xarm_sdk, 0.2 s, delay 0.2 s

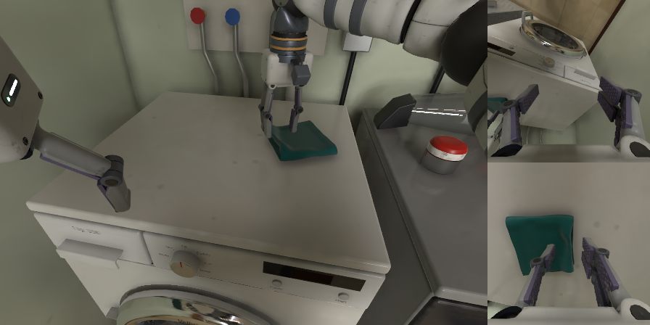R 494 -378 914, 1 0 -100, 38 93 1, 46. L 344 6 1010, 32 -12 -94, 34 94 0, 99. Camera 130 -48 1167, 68 -44 -59, -55 -84 0
right.set_servo_cartesian([493.5, -377.8, 914.4, 179.7, 0.3, 157.8])
right.set_gripper_position(328)
left.set_servo_cartesian([343.8, 5.8, 1010.5, 179.9, 20.1, 159.9])
left.set_gripper_position(700)

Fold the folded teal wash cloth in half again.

right.set_servo_cartesian([493.4, -377.8, 934.4, 179.6, 0.1, 157.8])
left.set_servo_cartesian([344.0, 5.7, 1010.2, 179.9, 20.0, 159.9])
